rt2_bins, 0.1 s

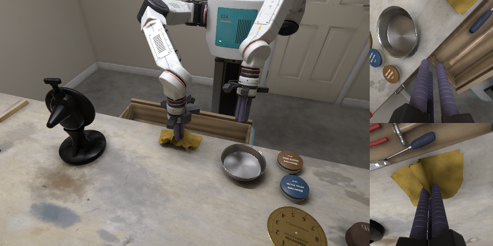R 754 -99 194, 1 0 -100, -52 86 0, 9. L 645 116 246, 37 0 -93, -53 -82 -21, 20. Camera 1317 115 790, -71 -24 -66, -30 95 -1

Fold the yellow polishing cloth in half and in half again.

0 125 128 140 127 128 135 245 128 128 128 128 128 128 211
